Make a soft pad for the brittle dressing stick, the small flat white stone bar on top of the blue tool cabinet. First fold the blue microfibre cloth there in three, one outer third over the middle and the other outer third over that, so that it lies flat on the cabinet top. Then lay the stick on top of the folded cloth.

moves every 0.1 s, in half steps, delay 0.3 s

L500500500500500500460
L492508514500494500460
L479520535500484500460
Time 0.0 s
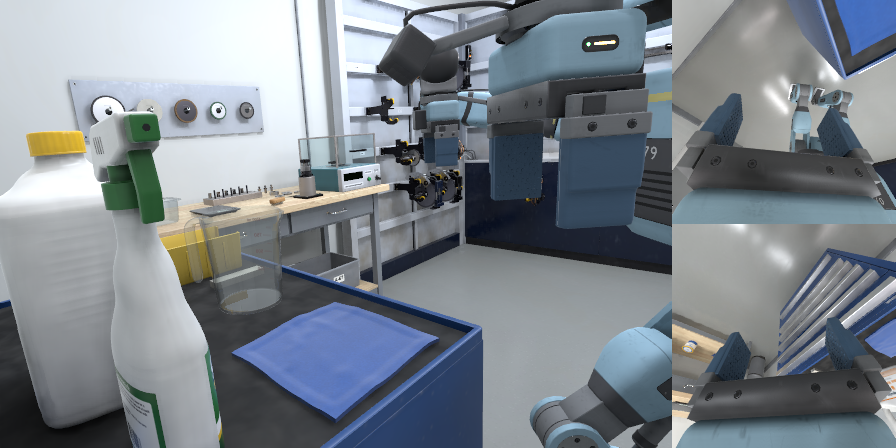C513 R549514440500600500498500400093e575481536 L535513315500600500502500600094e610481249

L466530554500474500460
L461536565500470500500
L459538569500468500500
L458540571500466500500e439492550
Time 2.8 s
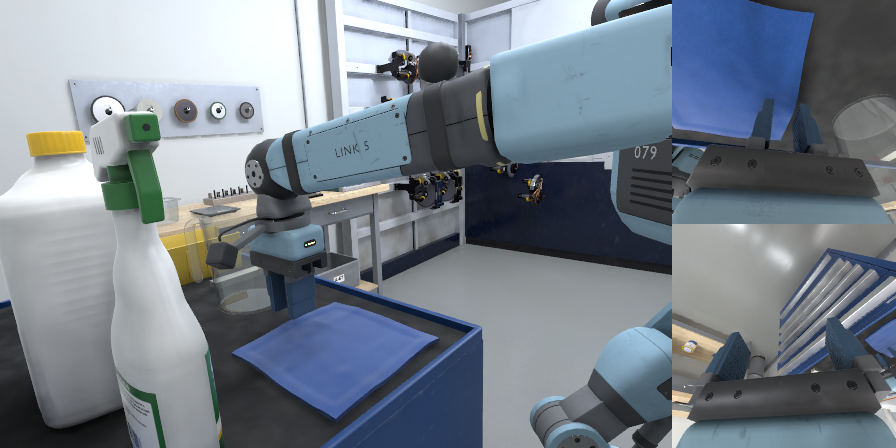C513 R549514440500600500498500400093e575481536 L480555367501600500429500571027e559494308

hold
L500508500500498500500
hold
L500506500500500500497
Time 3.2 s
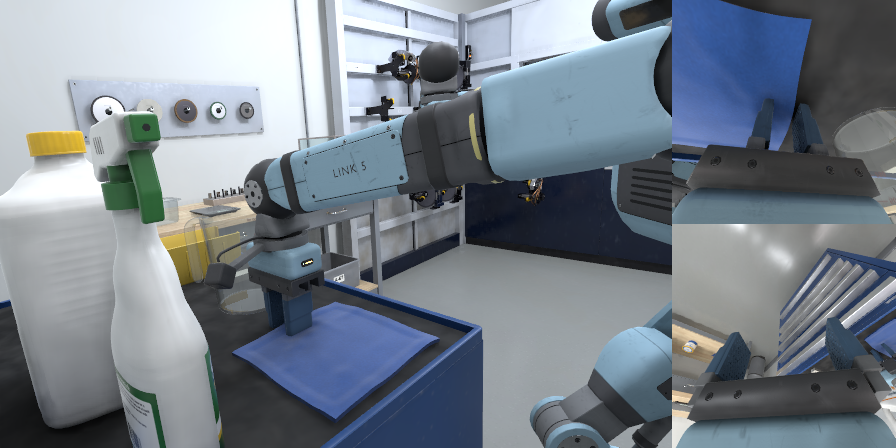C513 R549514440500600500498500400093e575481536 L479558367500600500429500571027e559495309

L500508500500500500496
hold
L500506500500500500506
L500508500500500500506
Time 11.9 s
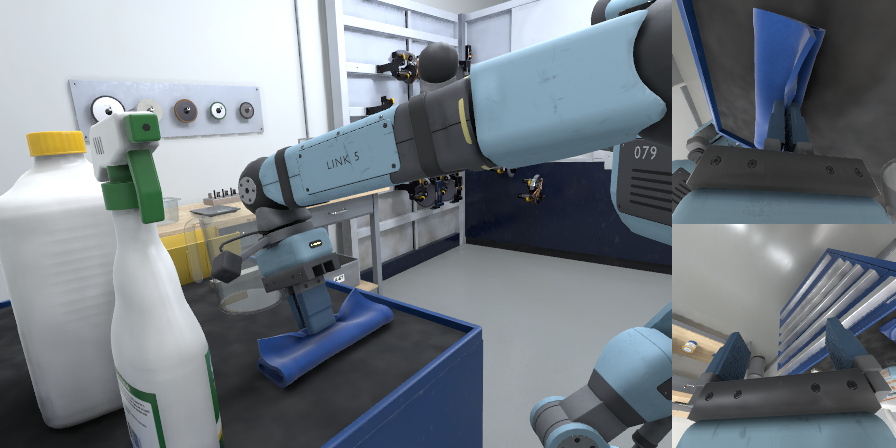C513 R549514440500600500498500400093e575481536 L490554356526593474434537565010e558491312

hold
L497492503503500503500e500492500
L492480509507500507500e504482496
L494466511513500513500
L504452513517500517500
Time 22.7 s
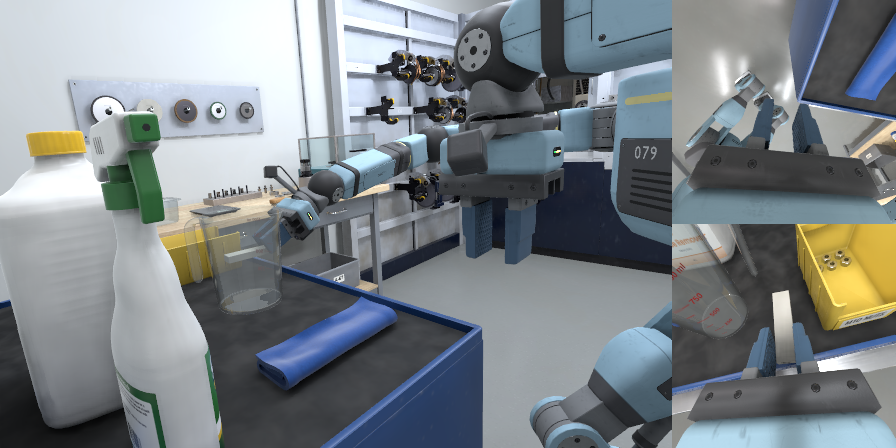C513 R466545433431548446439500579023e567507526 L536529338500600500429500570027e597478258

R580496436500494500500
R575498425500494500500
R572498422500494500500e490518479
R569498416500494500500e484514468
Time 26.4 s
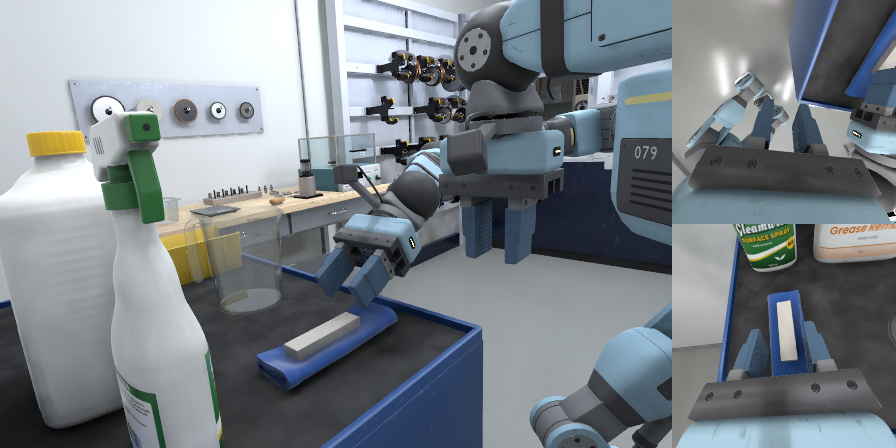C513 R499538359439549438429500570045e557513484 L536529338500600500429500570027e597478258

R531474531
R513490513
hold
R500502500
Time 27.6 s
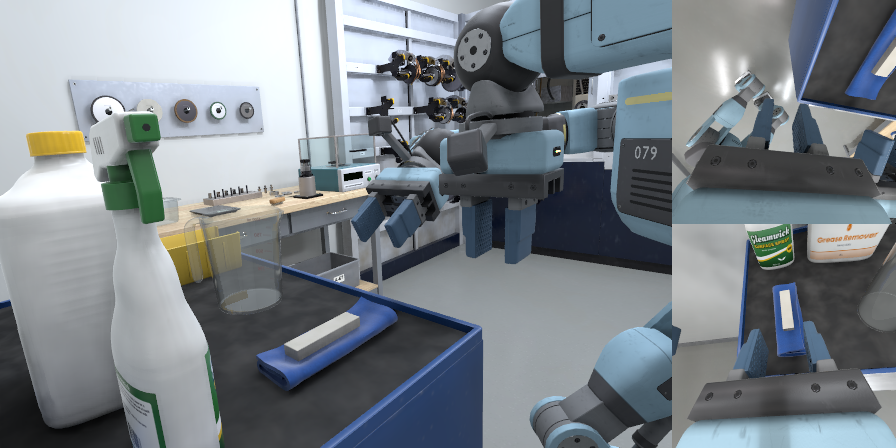C513 R509529370439549438429500570045e558510496 L536529338500600500429500570027e597478258

hold
hold
hold
hold
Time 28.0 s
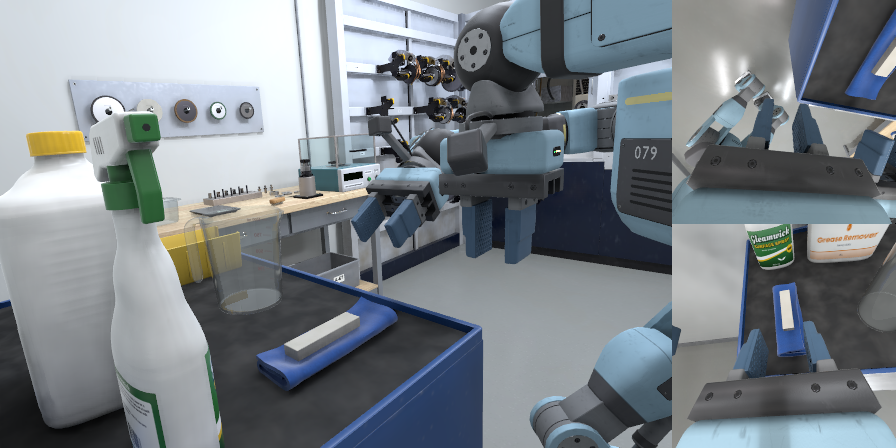C513 R509529370439549438429500570045e558510496 L536529338500600500429500570027e597478258

done
